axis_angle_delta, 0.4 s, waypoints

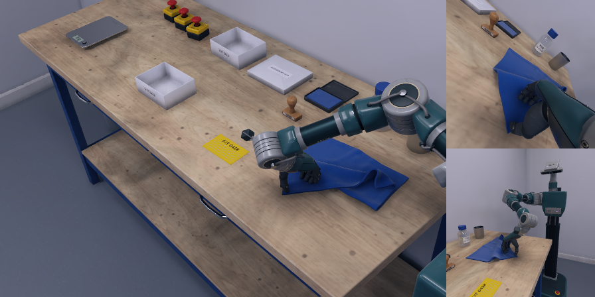R 615 -135 916, 3 0 -100, 0 -100 0, 50, tips 15 14 124, 21 79 126, 4 79 125, -12 80 121, -28 82 110. Camera -110 589 1937, 62 -43 -65, -63 -77 -10

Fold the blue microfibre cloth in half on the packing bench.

position: 0.0 -0.3 -0.3; rotation: 0.77 0.56 0.32 0.2; gripper: 4.1; thumb: 0.0 0.5 0.1; index: 0.0 -0.5 0.0; middle: 0.0 -0.5 0.0; ring: 0.0 -0.5 0.0; little: 0.0 -0.4 0.0
